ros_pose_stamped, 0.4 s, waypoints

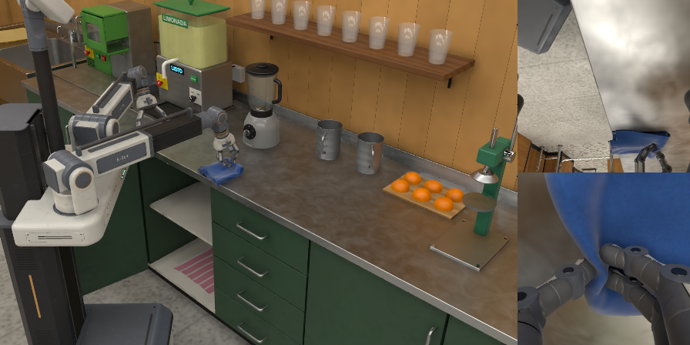R 561 310 939, 19 20 -96, -86 -44 -26, 1, tips 0 -13 145, 12 5 145, -12 5 146. L 215 532 1001, 28 -34 -90, 83 55 5, 126, tips 0 75 145, 12 -74 146, -12 -74 147. Camera 628 -1809 2073, 2 87 -49, 100 -2 1
right_pose: {position: {x: 0.5606, y: 0.3095, z: 0.9385}, orientation: {x: -0.847, y: 0.514, z: -0.030, w: 0.135}}
right_gripper: {position: 0.0010}
right_thumb: {thumb_x: 0.0000, thumb_y: -0.0131, thumb_z: 0.1454}
right_index: {index_x: 0.0115, index_y: 0.0047, index_z: 0.1451}
right_middle: {middle_x: -0.0115, middle_y: 0.0051, middle_z: 0.1465}
left_pose: {position: {x: 0.2152, y: 0.5321, z: 1.0015}, orientation: {x: 0.466, y: 0.855, z: -0.087, w: 0.210}}
left_gripper: {position: 0.1261}
left_thumb: {thumb_x: 0.0000, thumb_y: 0.0750, thumb_z: 0.1453}
left_index: {index_x: 0.0115, index_y: -0.0743, index_z: 0.1465}
left_middle: {middle_x: -0.0115, middle_y: -0.0742, middle_z: 0.1466}

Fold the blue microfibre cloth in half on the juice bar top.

right_pose: {position: {x: 0.5986, y: 0.3448, z: 0.9362}, orientation: {x: -0.840, y: 0.514, z: -0.040, w: 0.168}}
right_gripper: {position: 0.0000}
right_thumb: {thumb_x: 0.0000, thumb_y: 0.0092, thumb_z: 0.1334}
right_index: {index_x: 0.0115, index_y: -0.0086, index_z: 0.1379}
right_middle: {middle_x: -0.0115, middle_y: -0.0126, middle_z: 0.1371}
left_pose: {position: {x: 0.2152, y: 0.5321, z: 1.0014}, orientation: {x: 0.466, y: 0.855, z: -0.087, w: 0.210}}
left_thumb: {thumb_x: 0.0000, thumb_y: 0.0758, thumb_z: 0.1450}
left_index: {index_x: 0.0115, index_y: -0.0742, index_z: 0.1465}
left_middle: {middle_x: -0.0115, middle_y: -0.0741, middle_z: 0.1467}
